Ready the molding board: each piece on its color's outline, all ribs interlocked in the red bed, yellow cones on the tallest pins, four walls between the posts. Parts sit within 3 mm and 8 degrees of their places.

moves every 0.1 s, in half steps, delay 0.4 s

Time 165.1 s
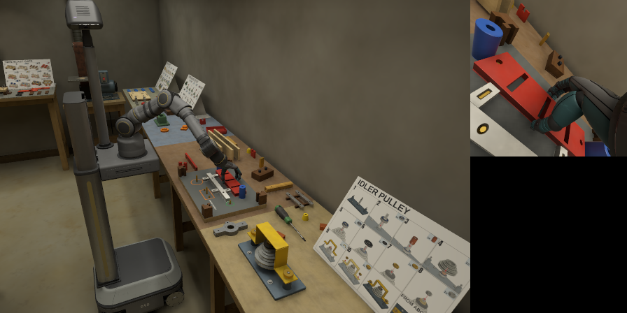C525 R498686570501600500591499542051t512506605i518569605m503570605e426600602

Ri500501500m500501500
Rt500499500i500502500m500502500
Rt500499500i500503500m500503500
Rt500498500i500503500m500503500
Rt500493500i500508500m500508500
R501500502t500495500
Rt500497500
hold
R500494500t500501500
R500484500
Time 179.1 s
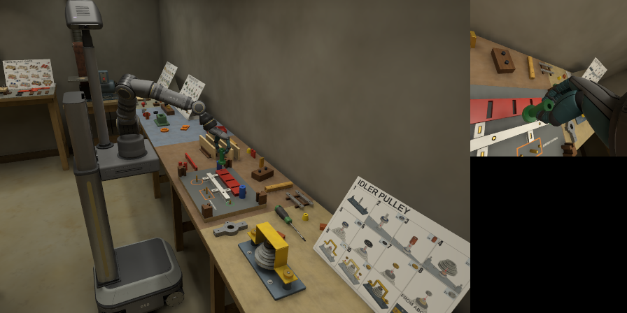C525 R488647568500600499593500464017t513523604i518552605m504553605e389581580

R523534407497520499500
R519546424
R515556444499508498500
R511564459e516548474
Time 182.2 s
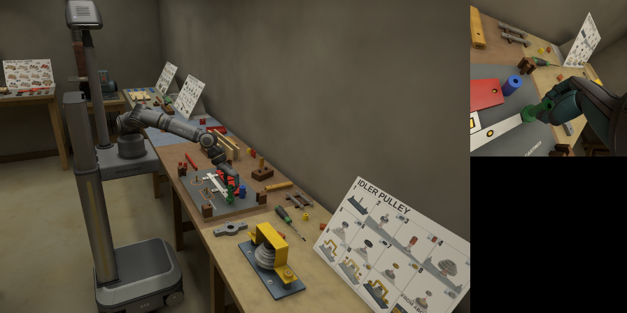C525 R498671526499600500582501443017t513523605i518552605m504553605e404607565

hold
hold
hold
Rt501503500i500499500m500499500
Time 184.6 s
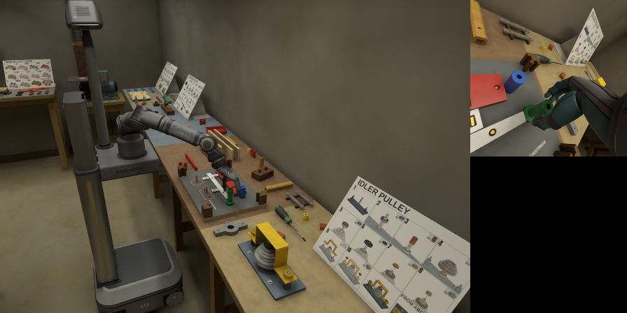C525 R498674526498600500582501443042t513512605i518567605m504566606e405609564

hold
hold
hold
hold
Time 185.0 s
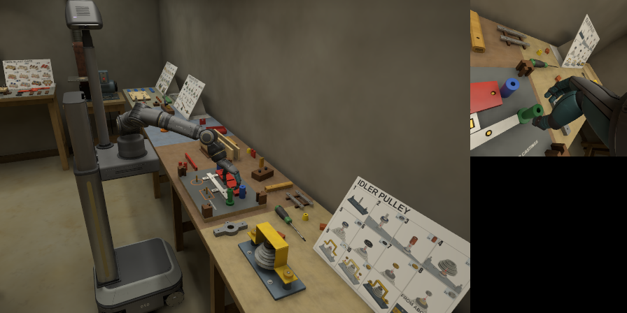C525 R498665526498600500582501443042t513512605i518567605m504566606e404606565

hold
R496486515500494500500
R491472530500490500500m500501500
R483456553500482500500
R474448571500476500500i500501500
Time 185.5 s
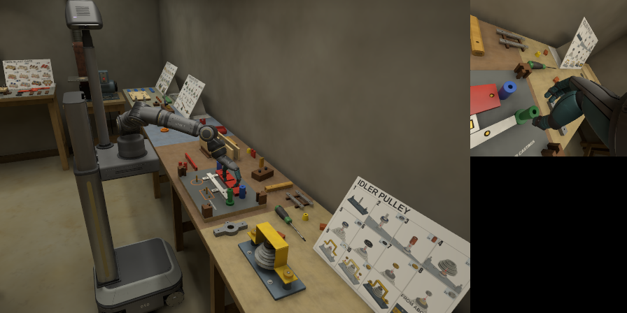C525 R498663526498600500582501443042t513512605i518567605m504566606e404605566

R465444594500470500500
R458446611500468500500
R452452628500466500500
R447458635501468502500t500499500
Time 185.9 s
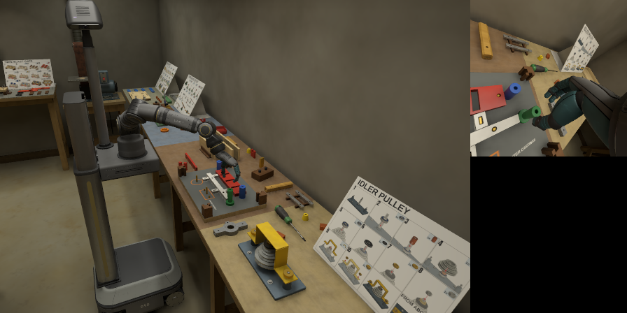C525 R497659531498600500585501448043t513511605i518567605m504567606e401602566

R447466638501468502500e433446529
R448470640501466502500m500501500
R448472640501466502500
R446474641501464502500i499501500
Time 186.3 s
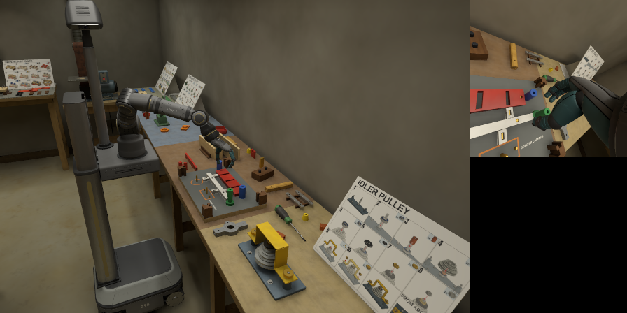C525 R490650547499600499593500463043t513511605i518567605m504567606e391592569

R445474642501466502500
R443474640503464501500
R443472640503464501500e450492512
R445472639503464501500t500499500m500501500
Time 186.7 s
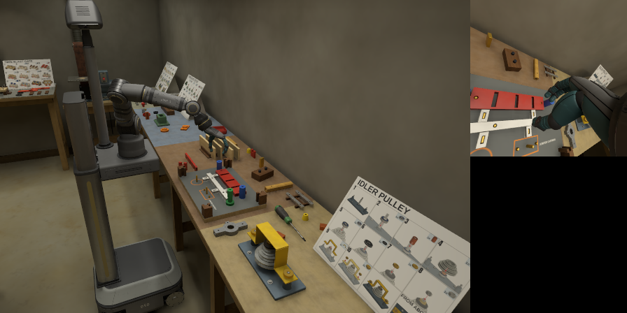C525 R482645569499600499598500480044t513511605i518567605m504568606e381584574

R445472639501464502500
R445472639501464502500i500501500e475504495
R446472641501466502500
R448472640503466501500
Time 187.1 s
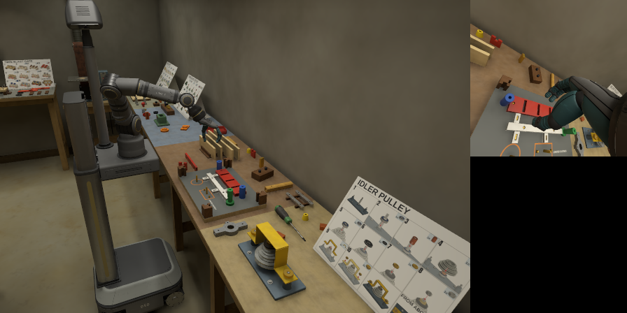C525 R473642590500600499600500498045t513511605i517568605m504568606e373580578

R450472639503466501500e504504495
R450476639503464501500t500499500m500501500
R451482640500464500500
R452488642500464500500i500501500
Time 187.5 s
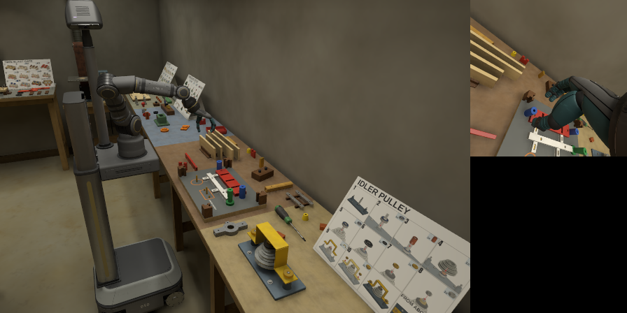C525 R465637612499600499599501517046t513510605i517569605m504569606e368580579

R451496645501464502500e536486521
R451504645503464501500
R453514644503464501500
R457520643503464501500t500499500m500501500
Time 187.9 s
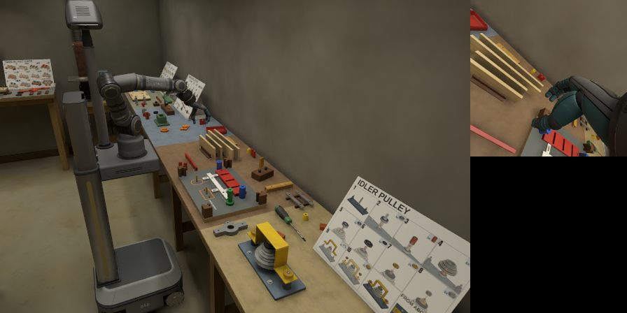C525 R458634630500600499595501533047t513509605i517569605m504569606e369580579

R459526642502464499500
R460530644502464499500i500501500e541472581
R461530641502464499500
R462532640503466501500
